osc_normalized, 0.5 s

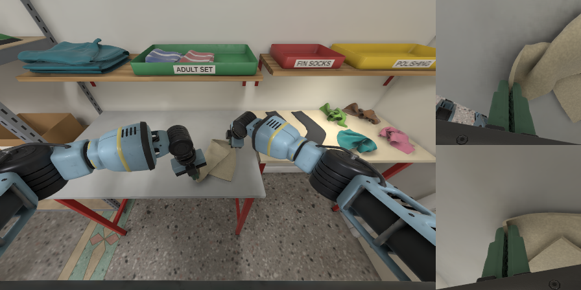R 720 -65 785, 43 17 -89, -90 -1 -44, 2. L 515 91 796, 5 -11 -99, 37 -92 12, 3. Base. Head 0 46. Camera 200 0 1298, 70 0 -72, 0 -100 0

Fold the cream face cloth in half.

[0.000, 0.000, 0.000, 0.000, 0.000, 0.000, 1.00, -0.032, -0.151, 0.059, -0.041, -0.021, 0.354, 0.99, 0.000, 0.000, 0.000, 0.000, 0.000]
